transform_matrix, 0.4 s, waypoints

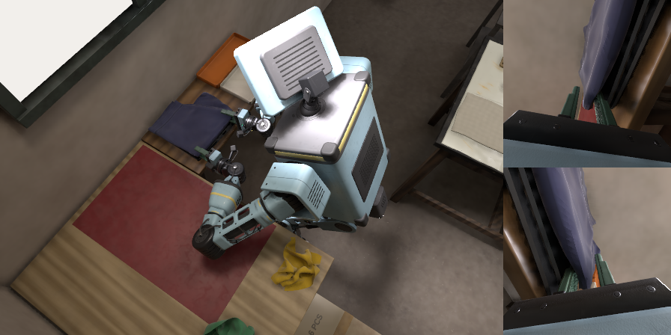R 504 -70 58, 98 -4 -19, 19 -1 98, 30. L 511 149 64, 97 -18 -19, -19 5 -98, 29. Base. Camera -2 681 1364, 19 -39 -90, -90 -44 0
right matrix: 0.038 0.190 0.981 0.504 0.999 -0.012 -0.036 -0.070 0.005 0.982 -0.191 0.058; gripper: 0.030
left matrix: -0.182 -0.188 0.965 0.511 -0.983 0.045 -0.176 0.149 -0.010 -0.981 -0.193 0.064; gripper: 0.029
base: 0.000 0.000 0.000

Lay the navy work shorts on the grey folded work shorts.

right matrix: 0.036 0.199 0.979 0.455 0.999 -0.006 -0.036 -0.064 -0.002 0.980 -0.200 0.059; gripper: 0.035
left matrix: -0.182 -0.188 0.965 0.473 -0.983 0.045 -0.176 0.153 -0.010 -0.981 -0.193 0.064; gripper: 0.034
